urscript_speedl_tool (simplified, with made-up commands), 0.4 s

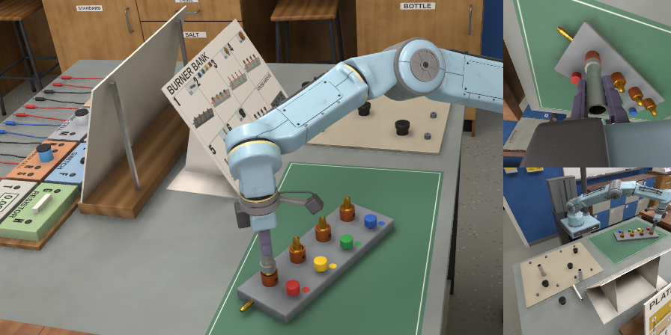R -58 747 960, 0 100 0, -15 0 99, 21. Base. Camera 860, -6 52 85, 99 11 0

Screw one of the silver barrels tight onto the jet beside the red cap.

speedl(in_tool([0.002, 0.001, 0.000, 0.00, 0.00, 0.24]), a=5)
rq_move(214)
set_base([0.000, 0.000, 0.000])
